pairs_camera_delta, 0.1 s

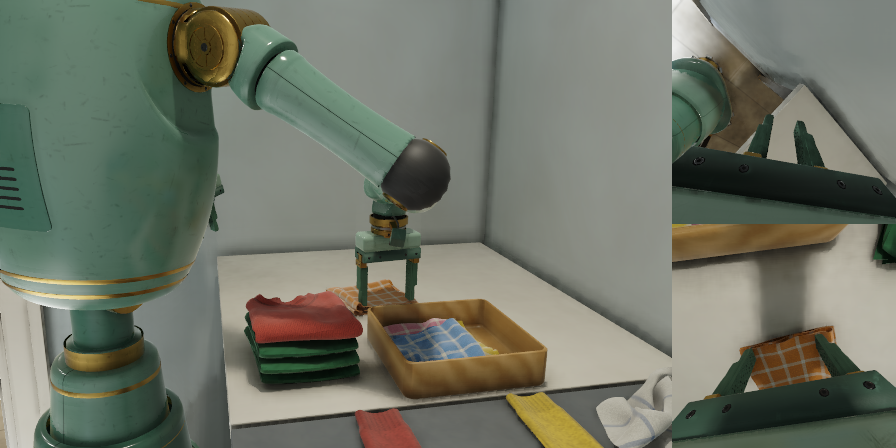R 94 132 1126, -1 97 23, -94 7 -32, 83. L -290 12 1360, 13 86 49, 69 -43 58, 30. Base. Camera 1222, 1 -97 -24

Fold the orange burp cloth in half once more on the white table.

R: position x=+1 y=-15 z=-3 rotation rx=+0.7 ry=-0.5 rz=-0.2 grip=-4 | base forward=+0 left=+0 turn_left=+0.0
